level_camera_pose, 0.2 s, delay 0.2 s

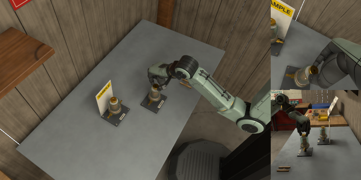R 97 829 606, 0 100 0, -61 0 79, 13, tips 19 33 149, 21 76 150, 8 54 75, -13 51 68. Camera 974, 0 82 57, 100 0 0
R524707402500600500439500579013t500500500i500500500m500500500r500500500

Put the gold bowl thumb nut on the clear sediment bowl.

R524708402500600500439500579013t500498499i500503500m500500503r500499502
